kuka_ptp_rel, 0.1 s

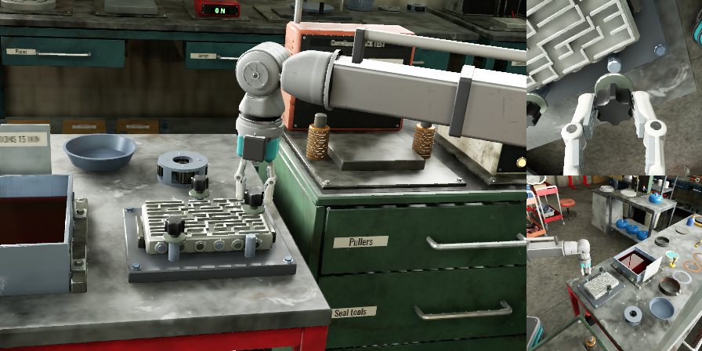R joints 76 153 146 0 -90 -98, 232 -758 108, 0 0 -100, -37 93 0, 29. Torso joints 703. Camera 1067 -254 549, -79 -47 -39, -53 84 8

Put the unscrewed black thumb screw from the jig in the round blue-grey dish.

PTP_REL {A1 0.49, A2 4.0, A3 4.0, A4 0.36, A5 1.05, A6 -3.49}
GRIP(18.9)
